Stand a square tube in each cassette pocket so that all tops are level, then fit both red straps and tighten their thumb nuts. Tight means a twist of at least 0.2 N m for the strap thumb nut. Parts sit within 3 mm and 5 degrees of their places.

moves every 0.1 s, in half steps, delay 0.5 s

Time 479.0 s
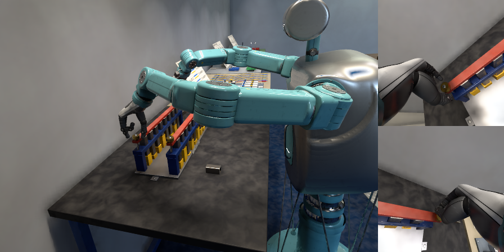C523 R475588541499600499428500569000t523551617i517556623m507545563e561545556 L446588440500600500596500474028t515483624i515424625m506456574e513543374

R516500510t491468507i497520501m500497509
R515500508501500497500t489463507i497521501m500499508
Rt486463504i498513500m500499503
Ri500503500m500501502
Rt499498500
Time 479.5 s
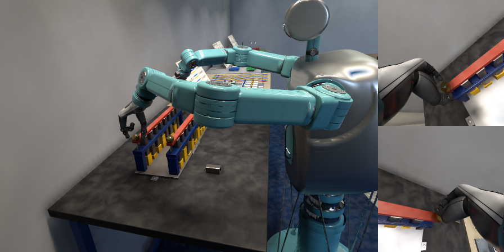C523 R475588541499600499427500568000t524551617i518556624m507545564e561545556 L446588440500600500596500474028t515483624i515424625m506456574e513543374

R499500498500486500500t502506501
R500500500500458500500t503508501i500499500
R501500502500436500500
R501498502500426500500
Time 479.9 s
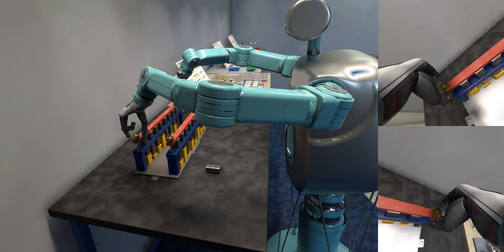C523 R477588543500600500426500568033t513513624i515578625m507543573e562545558 L446588440500600500596500474028t515483624i515424625m506456574e513543374

R500498500500438500500
R500500500498464501500
hold
R500500500500498500500
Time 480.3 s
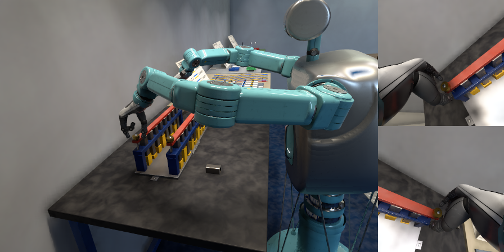C523 R477588542500600500415500552029t515516625i515577625m507543574e564546560 L446588440500600500596500474028t515483624i515424625m506456574e513543374

hold
hold
hold
hold
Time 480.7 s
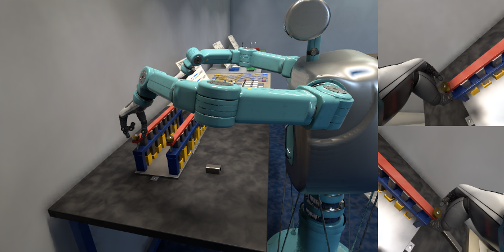C523 R477588542500600500402500519028t515517625i515576625m507543574e568548565 L446588440500600500596500474028t515483624i515424625m506456574e513543374

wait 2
R498500501500510500500
R498500501500522500500t500502500i500497500
R500500500500528500500t500504500i500495500
R502500499500526500500t500504500i500495500
R500498500500516500500t500505500i500495500
Rt500505500i500494500
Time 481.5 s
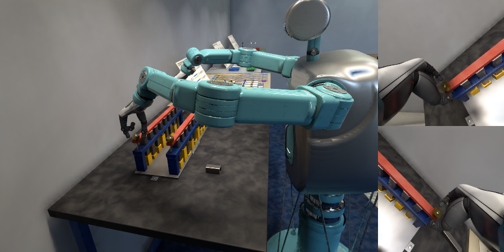C523 R477588542500600500402500518028t515517625i515576625m507543574e569548565 L446588440500600500596500474028t515483624i515424625m506456574e513543374

R500500500t500505500i500494500
Rt500506500i500494500
Rt500506500i500494500
Rt500506500i500496500
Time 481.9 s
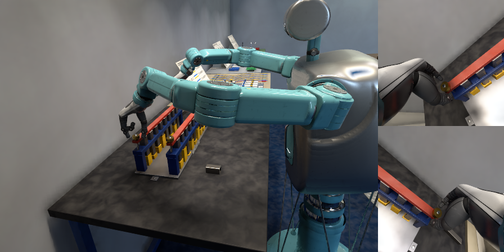C523 R477588542500600500405500533024t515519625i515573626m507543574e567547564 L446588440500600500596500474028t515483624i515424625m506456574e513543374

Rt500506498i501493498
Rt501518494i503481493m500500498
Rt503529488i506471487m500500497
Rt503532487i506469486m500500497
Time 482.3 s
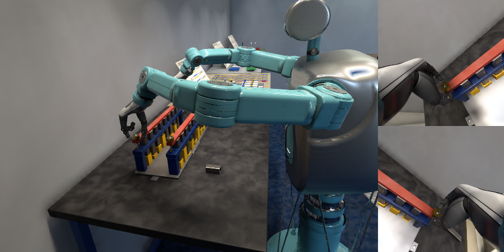C523 R477587542500600500407500537014t515526625i515566626m507543574e567547563 L446588440500600500596500474028t515483624i515424625m506456574e513543374

Ri506469486m500500497
R500500500500502500500m500500497
R500500500500514500500m500500497
R500500500500526500500m500500497
R500500500500534500500
R500500500502534499500m500500497
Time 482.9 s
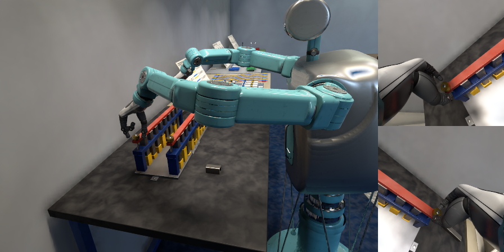C523 R477587542500600500407500537009t516529624i515563625m507543571e567547563 L446588440500600500596500474028t515483624i515424625m506456574e513543374

R500500500502534499500
R501500502500532500500t507531487m500500497
R501500502500522500500
Rt511531487m500501498
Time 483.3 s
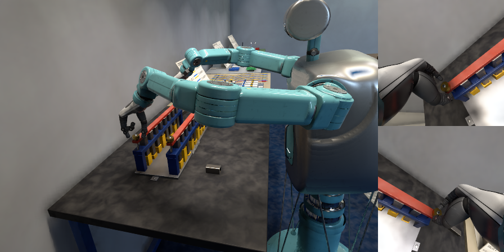C523 R477587542500600499412500548009t514529624i516563625m507544567e566546562 L446588440500600500596500474028t515483624i515424625m506456574e513543374

hold
hold
R501500502500514500500t513532487
R501500502500530500500
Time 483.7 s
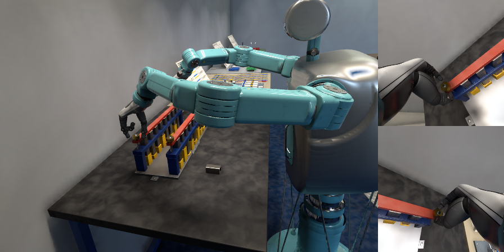C523 R477588542500600500426500567009t509530624i516562625m507544564e562545558 L446588440500600500597500474028t515483624i515424625m506456574e513543374

R501500502499538498500
R503500501499536498500
R503498501500524500500t516532486i504471486
Rt518532486
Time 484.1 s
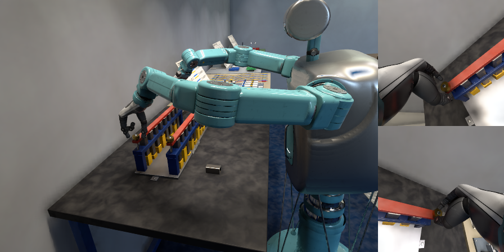C523 R477588542499600500428500569009t510530624i516562625m507545562e562545557 L446588440500600500596500474028t515483624i515424625m506456574e513543374

hold
Rt520533486
R497500497500500500500
R496500495500508500500
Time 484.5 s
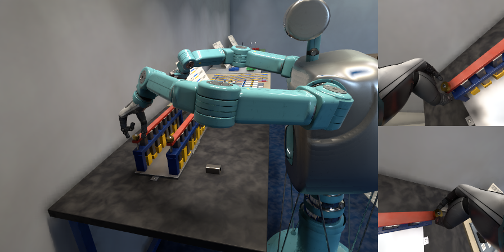C523 R476588542500600499446500584008t506530623i517562625m507545562e558544552 L446588440500600500597500474028t515483624i515424625m506456574e513543374

R496498495500520500500
R494498495500530500500
R494500495500534500500
R491498492499526503500t516532486i505474489
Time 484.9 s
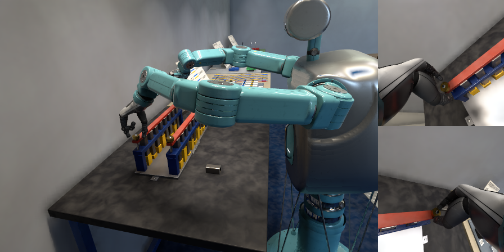C523 R478588543500600500448500585009t511530624i516561625m507545562e558544552 L446588440500600500596500474028t515483624i515424625m506456574e513543374

R489498493499514503500
hold
hold
R497502499500500500500
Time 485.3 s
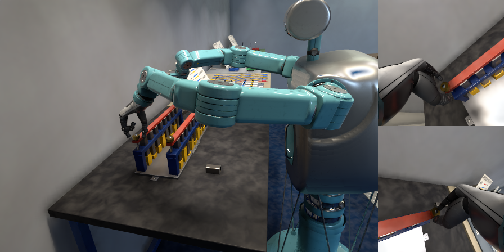C523 R478588543501600500462500592007t512530624i516560624m507545562e556544549 L446587440500600500596500474028t515483624i515424625m506456574e513543374

Rt517532486i505476489
hold
Rt503529488i505476487
hold
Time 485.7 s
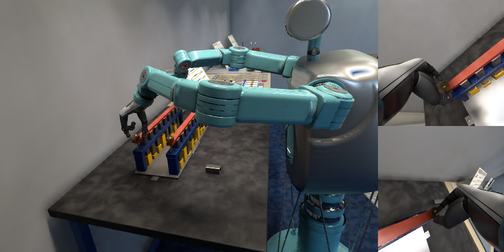C523 R479588543500600500471500596007t511530624i516559625m507545562e554544545 L446587440500600500596500474028t515483624i515424625m506456574e513543374

hold
Rt508521491i505478489
Rt505511495
R489496485t506509496i504480490
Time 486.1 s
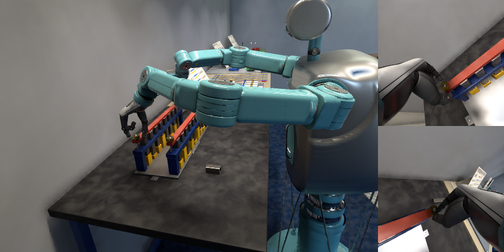C523 R480588544501600500471500596003t516532623i516556624m507545562e554544546 L447587440500600500596500474028t515483624i515424625m506456574e513543374

R484496482499490503500t505496502i502492496m499500503
R481496479499486503500t503477506i499512501m499499505
Rt502468507i499522502m500500507
Rt507465507i498523502m500499505
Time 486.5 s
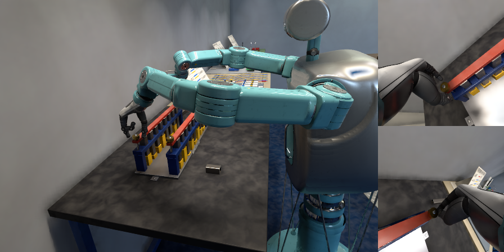C523 R479588545501600500472500596000t512550617i517552622m507545562e554545546 L446588440500600500596500474028t515483624i515424625m506456574e513543374

Rt507463506i499514501m500500503
Rt511471502i500504500m500500505
Rt504494500
R502498499500488500500t501505500i500499500
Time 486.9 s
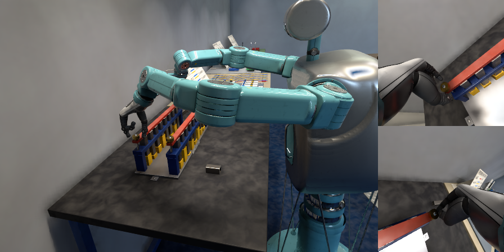C523 R478587545500600501469499595000t507547617i517559623m506544566e554544546 L446587440500600500596500474028t515483624i515424625m506456574e513543374

R499500498500452500500t499509500
R500500500500420500500t499506500
R501500504498406501500
R500498500498404501500
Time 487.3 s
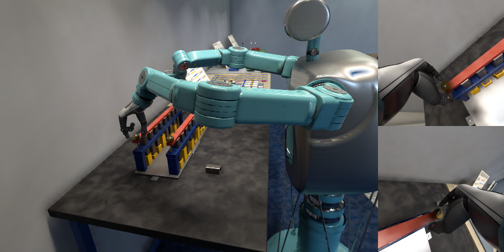C523 R476588542500600500467500594038t516508624i515577625m506544572e553544545 L446588440500600500597500474028t515483624i515424625m506456574e513543374

R499500498498404501500
R500500500498414501500
R501500502498448501500
R500500500498480501500
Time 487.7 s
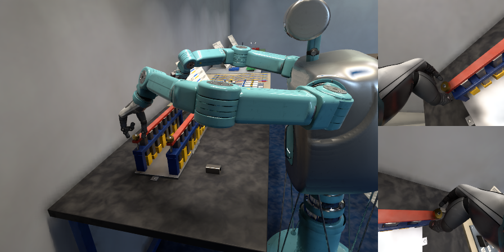C523 R477588542500600501434500575029t515516624i515576625m506544574e558544553 L446588440500600500596500474028t515483624i515424625m506456574e513543374

R499500498
hold
R501500502500500500500
hold
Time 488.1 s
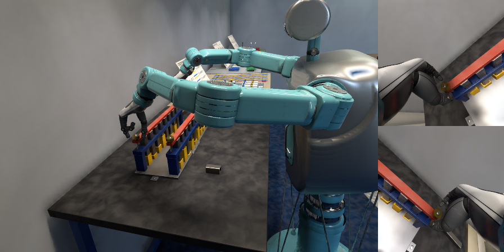C523 R477588542500600500402500522029t515517624i515576625m506544574e567547564 L446588440500600500596500474028t515483624i515424625m506456574e513543374

hold
R500500500500508500500
R500500500501520502500
R501500497501528502500
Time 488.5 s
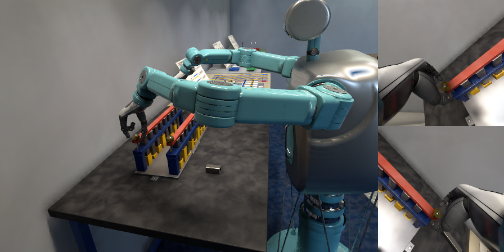C523 R477587542500600500402500518029t515517624i515576625m506544574e568548565 L446588440500600500596500474028t515483624i515424625m506456574e513543374

R501500497500530500500
R500500500500522500500
hold
hold
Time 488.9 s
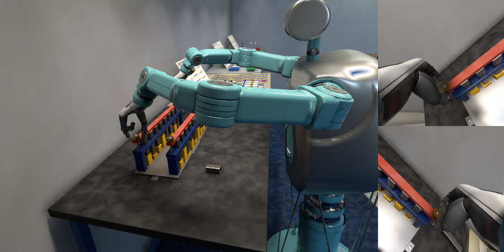C523 R477588542500600500402500520029t515517624i515576625m506544574e568548565 L446588440500600500596500474028t515483624i515424625m506456574e513543374

hold
Rt500504500i500496500
hold
Rt500504500i500496500
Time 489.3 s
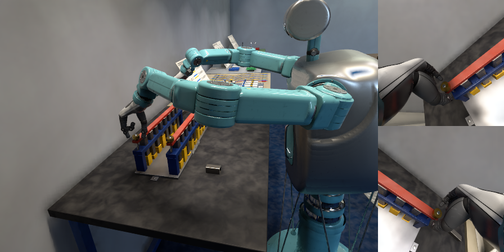C523 R477588542499600500408499539029t515517624i515576625m506544574e567547563 L446588440500600500596500474028t515483624i515424625m506456574e513543374

Rt500504500i500496500
Rt500504500i500496500
Rt500504500i500496500
Rt500504500i500496500
Rt500504500i500496500
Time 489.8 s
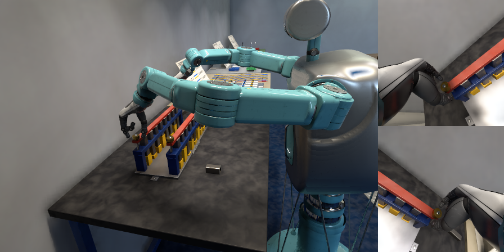C523 R477588542499600500408499539025t515519624i515573625m506544574e567547563 L446588440500600500596500474028t515483624i515424625m506456574e513543374

Rt500504500i500496500
Rt500504500i500496500
Rt500499500i500496500
Rt500507498i501493498
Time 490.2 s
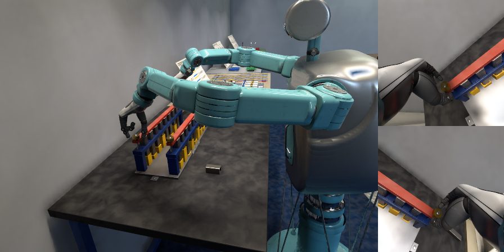C523 R477588542499600500408499538018t516523624i516569625m506544574e567547563 L446588440500600500596500474028t515483624i515424625m506456574e513543374

Rt501520494i503482493m500500497
Rt503531488i505472487
Rt503531488i505472487m500500497
Rt503531487i505472487m500500497
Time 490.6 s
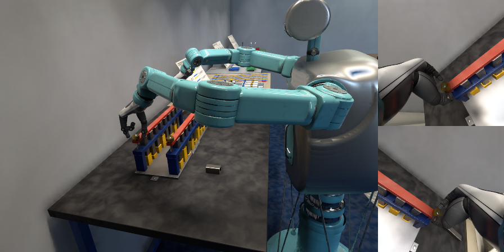C523 R477588542499600500408499538013t516527625i516565626m506544574e567547563 L446588440500600500596500474028t515483624i515424625m506456574e513543374

Rt503531488m500500497
Rm500500497
Rm500500497
hold
Rm500500497
hold
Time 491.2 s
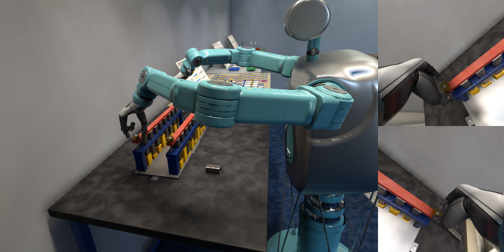C523 R477588542499600500408499539010t516529624i515562625m507544570e567547563 L446588440500600500596500474028t515483624i515424626m506456574e513543374

Rm500500497
hold
hold
hold
R500500500500512500500
